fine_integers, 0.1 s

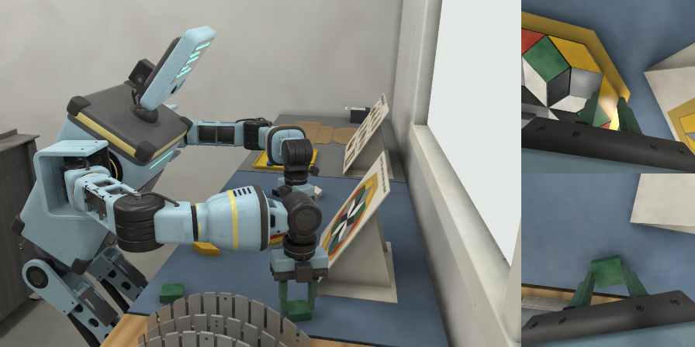R 623 -387 877, 0 0 -100, 93 37 0, 48. L 570 -5 890, 0 0 -100, 70 -71 0, 33. Base. Camera 704 -1259 1464, -17 93 -32, 98 19 1
62265,-38737,87690,17656,25956,-25,4837,56973,-460,89005,29058,11932,49,3343,0,0,0

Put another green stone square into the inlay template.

62244,-38760,87696,17657,25962,-27,3843,56963,-463,89021,29056,11932,50,4843,4,1,0
